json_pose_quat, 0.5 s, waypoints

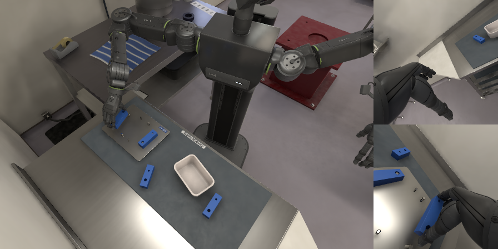R 441 -358 76, 2 0 -100, 100 5 2, 81, tips 13 -13 102, 18 90 104, 3 85 106, -10 82 102, -23 81 89. L 324 465 274, 0 0 -100, -100 0 0, 81, tips 13 10 103, 18 -89 104, 3 -90 105, -11 -90 102, -24 -88 86. Base. Camera 825 150 844, -52 -25 -82, -43 90 0
{"right": {"position": [0.441, -0.358, 0.076], "rotation": [0.008, 0.690, 0.724, 0.005], "gripper": 0.081, "thumb": [0.013, -0.013, 0.102], "index": [0.018, 0.090, 0.104], "middle": [0.003, 0.085, 0.106], "ring": [-0.010, 0.082, 0.102], "little": [-0.023, 0.081, 0.089]}, "left": {"position": [0.324, 0.465, 0.274], "rotation": [0.001, 0.707, -0.707, -0.001], "gripper": 0.081, "thumb": [0.013, 0.010, 0.103], "index": [0.018, -0.089, 0.104], "middle": [0.003, -0.090, 0.105], "ring": [-0.011, -0.090, 0.102], "little": [-0.024, -0.088, 0.086]}, "base": [0.000, 0.000, 0.000]}

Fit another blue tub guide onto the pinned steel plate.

{"right": {"position": [0.413, -0.376, 0.063], "rotation": [0.010, 0.789, 0.614, 0.006], "gripper": 0.073, "thumb": [0.013, 0.002, 0.105], "index": [0.017, 0.074, 0.108], "middle": [0.003, 0.080, 0.106], "ring": [-0.010, 0.081, 0.102], "little": [-0.023, 0.081, 0.090]}, "left": {"rotation": [0.001, 0.707, -0.707, 0.000]}}
